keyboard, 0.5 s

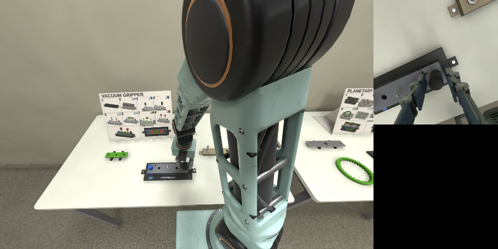R -10 601 311, 1 100 1, 99 -1 -15, 40. Base. Camera 675, 0 71 70, 100 0 0

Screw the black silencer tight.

> s1 x40
